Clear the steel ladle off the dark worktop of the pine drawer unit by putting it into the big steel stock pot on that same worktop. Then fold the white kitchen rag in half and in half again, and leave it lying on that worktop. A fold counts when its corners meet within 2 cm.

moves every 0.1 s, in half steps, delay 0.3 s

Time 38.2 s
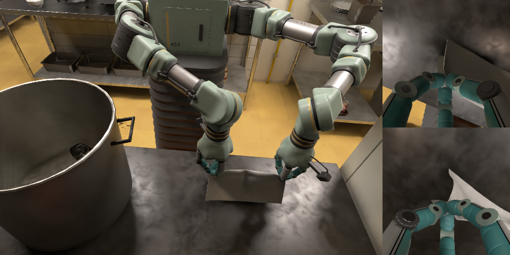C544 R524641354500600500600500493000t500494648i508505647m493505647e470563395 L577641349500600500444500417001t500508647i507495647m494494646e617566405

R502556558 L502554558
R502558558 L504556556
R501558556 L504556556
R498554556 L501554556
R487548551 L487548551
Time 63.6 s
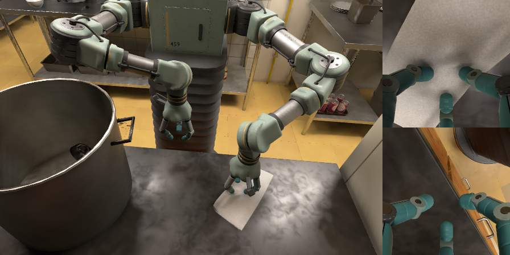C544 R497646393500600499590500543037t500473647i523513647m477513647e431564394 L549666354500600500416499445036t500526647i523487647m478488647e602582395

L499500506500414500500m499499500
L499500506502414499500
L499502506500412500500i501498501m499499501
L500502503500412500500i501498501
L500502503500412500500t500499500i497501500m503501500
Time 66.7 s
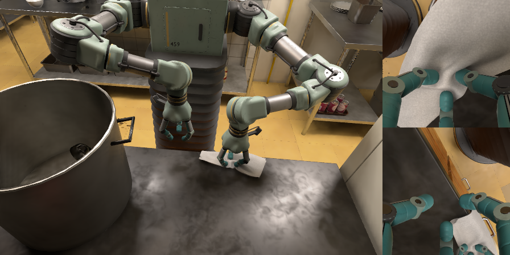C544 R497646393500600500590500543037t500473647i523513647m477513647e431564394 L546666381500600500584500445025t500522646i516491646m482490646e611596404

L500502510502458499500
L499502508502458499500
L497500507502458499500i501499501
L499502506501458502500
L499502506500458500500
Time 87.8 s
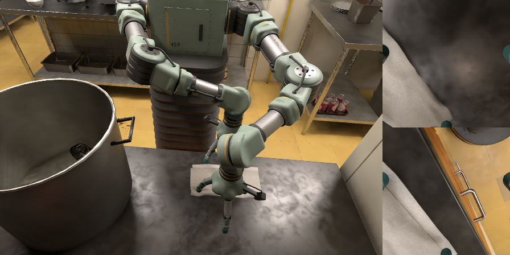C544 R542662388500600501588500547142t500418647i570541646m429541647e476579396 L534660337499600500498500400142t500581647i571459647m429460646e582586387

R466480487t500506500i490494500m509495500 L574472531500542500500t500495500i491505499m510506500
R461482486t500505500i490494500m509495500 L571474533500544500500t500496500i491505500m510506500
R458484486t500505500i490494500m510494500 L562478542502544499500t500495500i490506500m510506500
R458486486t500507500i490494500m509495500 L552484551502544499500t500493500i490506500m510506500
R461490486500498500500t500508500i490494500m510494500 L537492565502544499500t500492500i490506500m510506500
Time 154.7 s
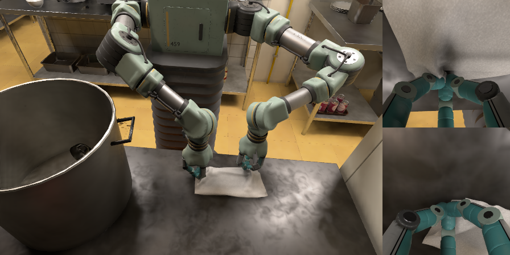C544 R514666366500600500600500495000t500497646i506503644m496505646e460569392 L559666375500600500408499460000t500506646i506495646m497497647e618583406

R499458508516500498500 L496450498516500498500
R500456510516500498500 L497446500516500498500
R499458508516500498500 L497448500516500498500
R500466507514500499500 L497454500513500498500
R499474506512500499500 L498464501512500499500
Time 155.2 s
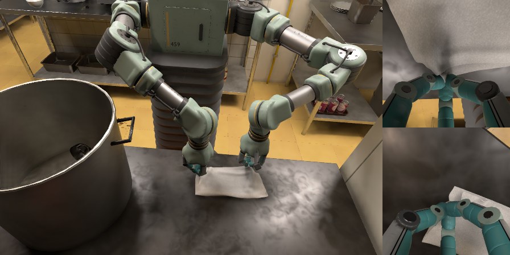C544 R514661367501600509600500495000t500497646i506503644m496506646e460568392 L560660375501600508408504460000t500506646i506495646m496497647e617580405

R499482506t500524482i474486479m530480472 L498478501
Rt500518487i481490486m523484480 L498488501504500499500
Rt500512492i488495493m516489488
Rt500506496i496500498m508494494
Rt500502498i501503501m503497498
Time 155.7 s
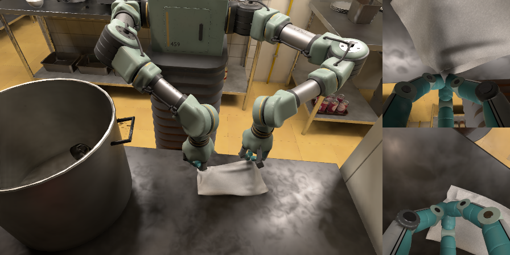C544 R515655368502598517600499494000t500496646i506503644m496505646e460566393 L559652375501599517408508461000t500506646i506495646m496497647e615575403

Rt500502498i501503500
Rt500502498m504498498
hold
Rm504498498
hold
Rt500502499i499500500
Rt500499500i501502502m500500501
Rm500500501
Ri500501502m501500500
Rt500495500i501500501m495503499
R500502503497500500500t500485500i507504500m487507499
R500508503493498500500t500479501i514507500m481510500
R498514501488496501500t500484500
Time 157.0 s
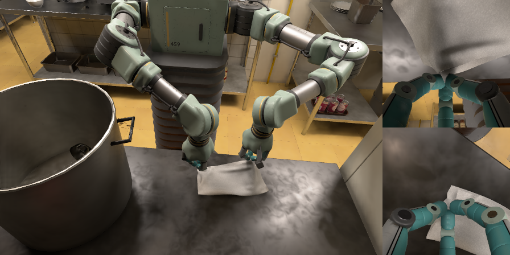C544 R515655369501598517600500495003t500493646i510508646m494506648e460566393 L559652375501598517408508461000t500506646i506495646m496497647e614575403

R497516500486496501500m491504500
R497516500486496501500t500498500
R498514501486498501500i501500500m499499499
R498512501486498501500m500499500
R500510500488498501500t500501500
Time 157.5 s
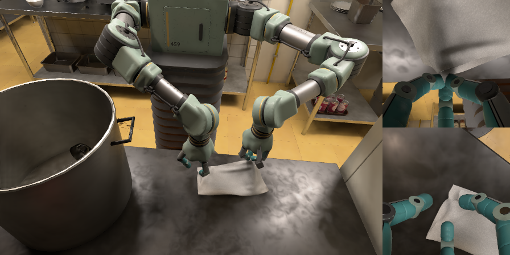C544 R515658368501599512600500496040t500472646i523514647m476515647e460566393 L559652375501598517408508461000t500506646i506495646m496497647e614575403

R500508503492498499500
R500506503494498499500t500501500m501499500
R498502504496498501500
R497500502
hold
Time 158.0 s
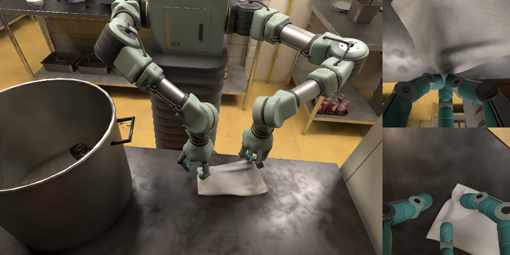C544 R515661367500600502600500498040t500472647i524514647m475515647e460565393 L559652375501598517408508461000t500506646i506495646m496497647e614575403

hold
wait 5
R500510503
R498524501500502500500
R498530501
R498524501 L497500502
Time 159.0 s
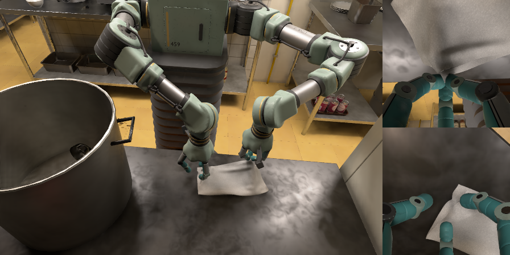C544 R515662367500600500600500499039t500472647i524514647m476514647e460565393 L559652375501598517408508461000t500506646i506495646m496497647e614575403

R500514503 L497508500
L496520498
L496526495
L495526494
L496516495
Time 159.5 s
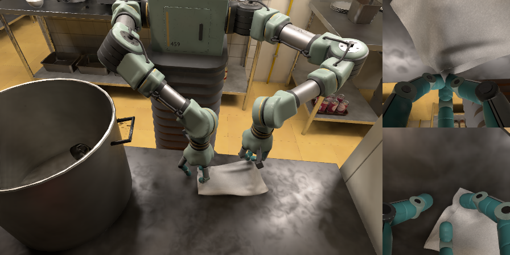C544 R515666367500600500600500498038t500472647i524513646m477513646e461569393 L559653375501598517408508461000t500506646i506495646m496497647e614575403

R495506504m499502501
hold
hold
Ri499502501m499502501
R497506502t500505500i496499501m504499501
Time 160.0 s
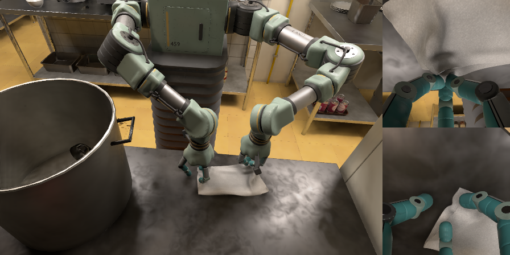C544 R515666367500600500600500498038t500472647i524513646m477513646e461569393 L559658374501598518408508461000t500506646i506495646m496497647e613578402

R498504501 L498498501
R500504500t500505500i496498500m504498500
R500504500t500505500i496498500m504498500
R502504499t500505500i496498500m504498500
R502502499t500505500i496498500m504498500
R502502499t500505500i496498501m504498501
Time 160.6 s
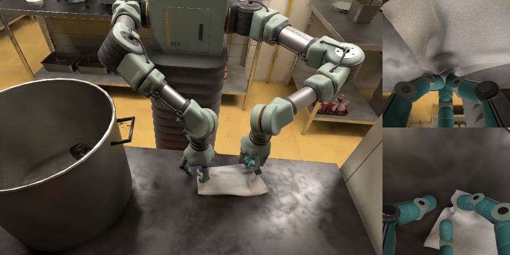C544 R515666366500600500600500498029t500478647i520511646m480511646e461569393 L559658374501598517408508461000t500506646i506495646m496497647e613578402

R500502500t500505500
R500502500t500505500i496498501m504498501
R502502499t500505500i496498500m504498500
R502504499t500505500i495498500m505498500
R502502499t500505500i495498500m505498500
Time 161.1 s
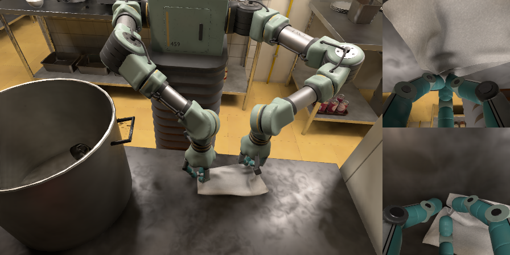C544 R516666365500600500600500498015t500486647i515508647m486508647e463570393 L559658374501598517408508461000t500506646i506495646m496497647e613578402

R502502499t500505500i496498500m504498500
R502502499t500506500i495498500m504498500
R500504500t500506499i494498499m505498500
Rt500506499i498501499
Rm505498500
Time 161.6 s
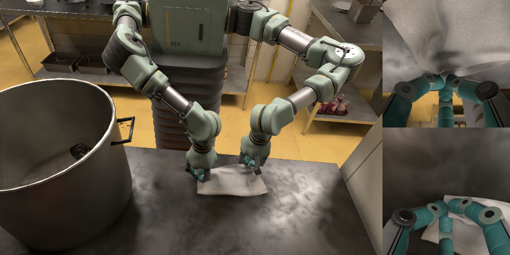C544 R517666364500600500600500498003t500493647i510505647m491504646e464570393 L559658374501598517408508461000t500506646i506495646m496497647e613578402

Rt500509496i489495495m509496495
Rt500520487i475487483m522488483
Rt500530478i464481470m533481469
Rt500531475i463480465m535480465
hold
Ri465481467
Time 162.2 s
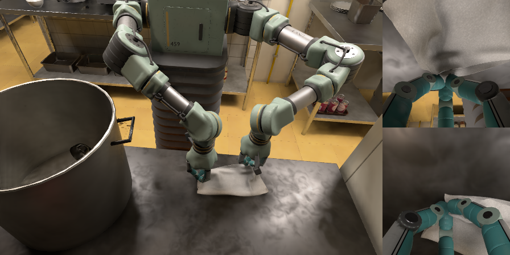C544 R517666363500600500600500498000t500496648i508504647m493503647e464571393 L559658374501598517408508461000t500506646i506495646m496497647e613578402

Rm535480466
hold
Rt500531476
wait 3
R497490510509500499500 L498486504503500500500
R495474514516500498500 L498474504507500500500
R494460516522502496500 L500462503512500499500
R493450517525500497500 L500458503513500498500
R494448519528500497500 L501458504513500498500
R494450519526500499500 L499460506513500498500
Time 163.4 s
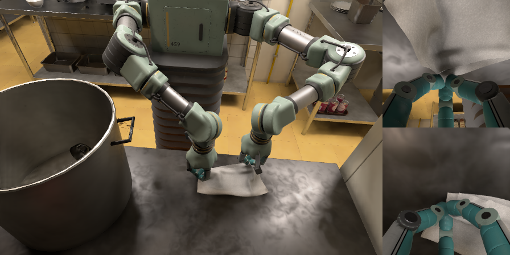C544 R517664365500600506600500498000t500496647i507503646m493503646e464571393 L559655374501598520408509461000t500506646i506495646m496497647e613577402

R496456515522500499500 L499466506512500499500
R497466512516500498500 L501474504
R496480508 L501484504504500499500
R497490507504500499500 L500492503
hold
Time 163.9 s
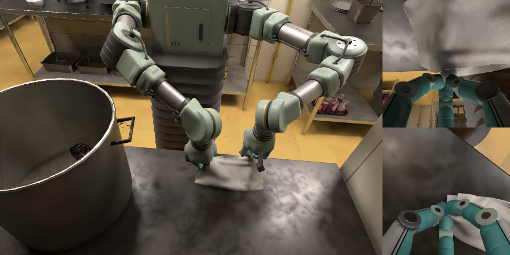C544 R516654368502597525600499498000t500496647i507503646m493503646e463568393 L559647374502596529408514462000t500506646i506495646m496497647e611572400

hold
hold
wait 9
R498480511509500499500 L499480506509500499500
R497462520520500498500 L499460506518500497500
R499442526532500497500 L499438508528500497500
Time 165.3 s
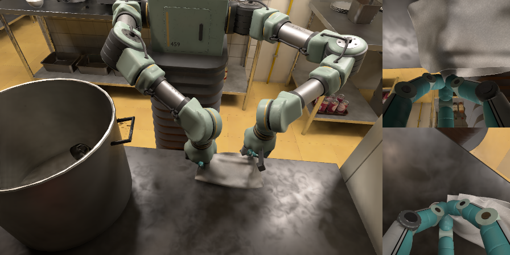C544 R516652369502596528600499498000t500496647i507503646m493503646e463568393 L559646374502595531408514463000t500506646i506495646m496497647e610571400

R501434532538500498500 L498426511535500497500
R502432533539500496500 L498424514538500498500
R501436532539500496500 L498428514538500498500
R499442530536500496500e531524505 L498438514532500497500
R501450529529500496500 L498444514525500497500
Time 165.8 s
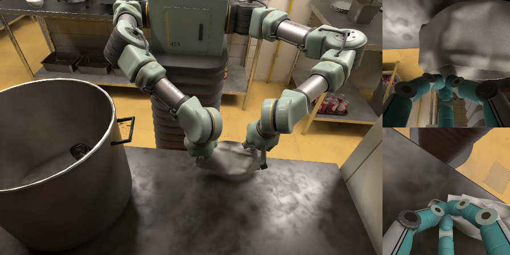C544 R516642373503589546600498497000t500497647i507504646m493503646e465567393 L560635376504588547409522466000t500506646i506495646m496497647e606566398

R500458527520500498500 L498454511518500497500
R499466523514500499500 L497464512513500498500
R497478517 L499478508509500499500
hold
hold
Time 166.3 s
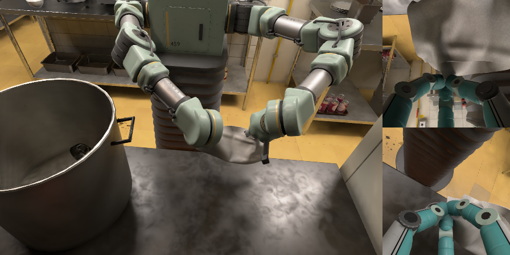C544 R517631379505576565600496496000t500497647i507504646m493503646e470568394 L560623379505576564409530471000t500506646i506495646m496497647e599559395

L498498504
hold
hold
hold
R494498509
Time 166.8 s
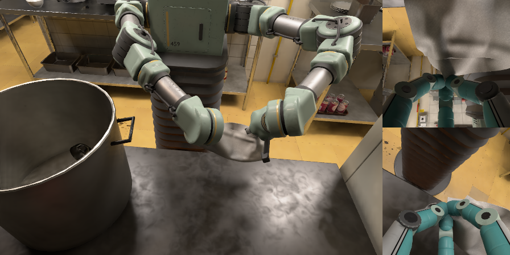C544 R517629380505574567600496496000t500497647i507504646m493503646e470568394 L560621379505574567409531472000t500506646i506495646m496497647e598557394

L497498507
R494498509
hold
hold
hold
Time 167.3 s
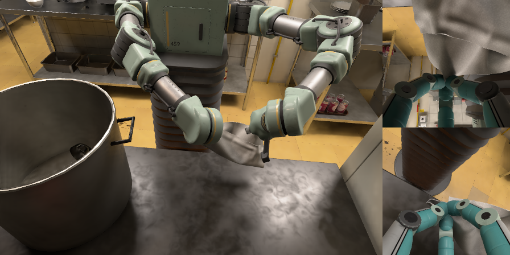C544 R517629380505574567600496496000t500497647i507504646m494503646e469568394 L560621380505574567409531472000t500506646i506495646m496497647e598557394

hold
hold
hold
hold
hold
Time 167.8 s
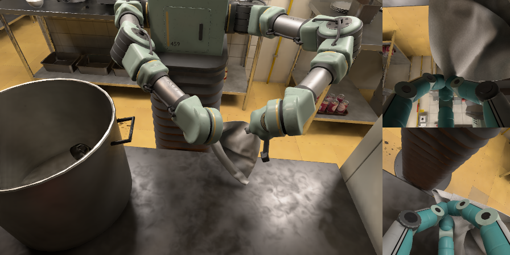C544 R517629381505574567600496496000t500497647i507504646m493503646e469567394 L560621380505574567409531472000t500506646i506495646m496497647e598557394

hold
hold
hold
hold
hold
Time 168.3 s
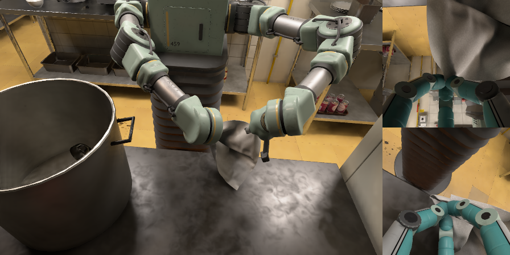C544 R517629381505574567600496496000t500497647i507504646m493503646e469567394 L560621380505574567409531472000t500506646i506495646m496497647e598557394

hold
hold
hold
hold
hold
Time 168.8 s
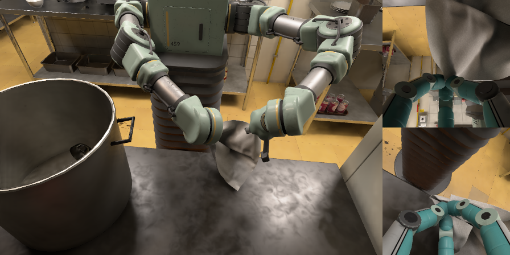C544 R517629381505574567600496496000t500497647i507504646m493503646e469567394 L560621380505574567409531472000t500506646i506495646m496497647e598557394

hold
hold
hold
hold
hold
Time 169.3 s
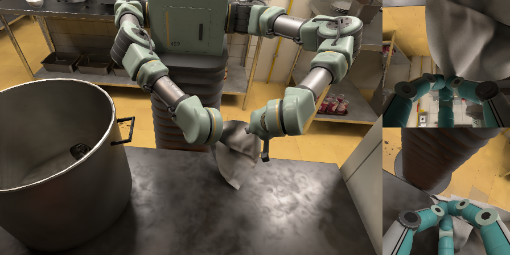C544 R517629381505574567600496496000t500497647i507504646m493503646e469567394 L560621380505574567409531472000t500506646i506495646m496497647e598557394

hold
hold
hold
hold
hold
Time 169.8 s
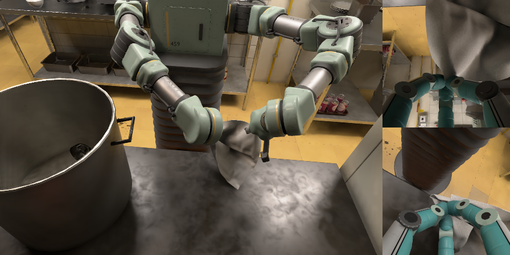C544 R517629381505574567600496496000t500497647i507504646m493503646e469567394 L560621380505574567409531472000t500506646i506495646m496497647e598557394

hold
hold
hold
hold
Rt500528479i467481470m533481470
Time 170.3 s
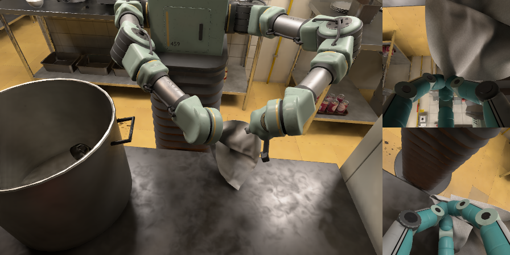C544 R517629381505574567600496496000t500497647i507504646m493503646e469567394 L560621380505574567409531472000t500506646i506495646m496497647e598557394

R495498506t500523484i473485478m527485478
R493498507t500517489i480489486m521489486
Rt500514492i484491490m517491490
R493496507t500512494i487493492m514492492
Rt500510494i489494493m512494493
Rt500509495i490495494m510495494
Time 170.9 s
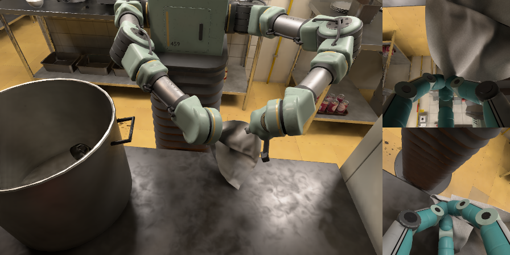C544 R517629381505574567600496496000t500496647i507504646m493504647e469567394 L560621380505574567409531472000t500506646i506495646m496497647e598557394

R494498505t500509496i491495495m509495495
Rt500508496i492496496m509495495
Rt500507496m508496496
Rt500507496i493496496
Rm507496496
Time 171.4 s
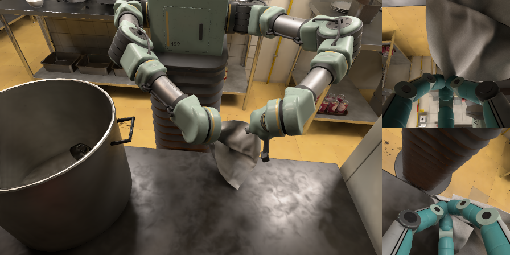C544 R516629381505574567600496496000t500495648i508504647m492504647e468567394 L560621380505574567409531472000t500506646i506495646m496497647e598557394

Rt500507497i493496497
R500496507 L500494503
R510488507493500500500i493497497 L505478504496500501500
R526480509486500501500m507497497 L514456502490500500500
R544468510477500502500t500506497 L522430504484500502500
R557460511470500502500i494496497 L530414503481500501500
R564456510465500503500 L532406504480500502500
R566454509465500503500 L532404504480500502500
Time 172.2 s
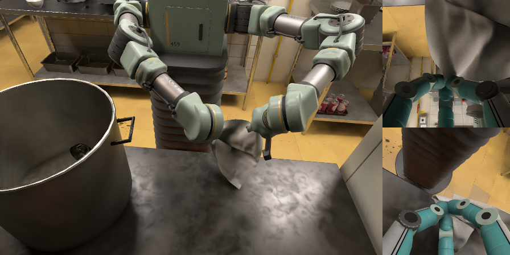C544 R518628381505577564600496496000t500495648i508504647m492504648e468565394 L561618379505576565409531472000t500506646i506495646m496497647e600555396

R563458509467500502500 L531406502481500501500
R559462507468500501500 L528410502481500501500
R548466505473500500500 L524420502483500500500
R541470505478500501500 L520432503486500501500
R531476505483500500500 L514448502490500500500
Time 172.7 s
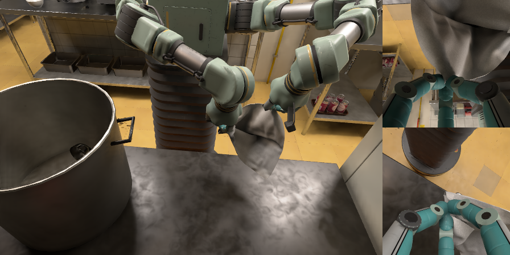C544 R532620381503590543600498497000t500495648i508504648m492504648e474553397 L568599379504585552409524467000t500506646i506495646m496497647e608541405

R524484505486500501500 L511460502493500500500
R511490505 L506476501
hold
L497496502499500498500
hold
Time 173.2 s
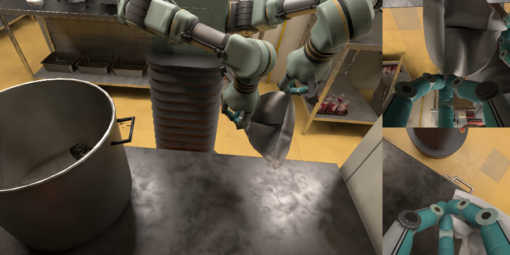C544 R542614381502596528600498498000t500495648i508504648m492504648e480547401 L573585379503590543409520465000t500506646i506495646m496497647e610533412

hold
hold
hold
hold
R498496501
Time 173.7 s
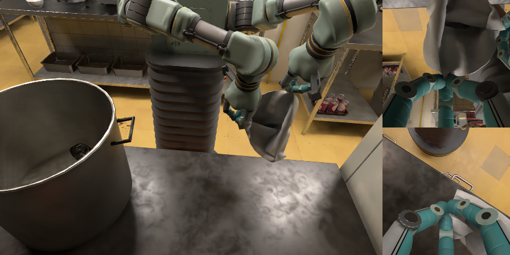C544 R542614381502596526600498498000t500495648i508504648m492504648e480546402 L574584378504591542409520465000t500506646i506495646m496497647e610532413

L498498504
hold
hold
hold
hold
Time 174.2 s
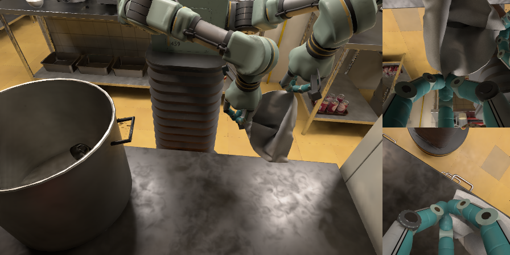C544 R543614381502596526600498498000t500495648i508504648m492504648e481546402 L574584379504591542409520465000t500506646i506495646m496497647e610532413

Rt500501498i498499498m503499498
Rt500486500i509506500m491506500
Rt500475499i520512499m480512499
Rt500475499i521513499m478513499
Rt500482499i516509500
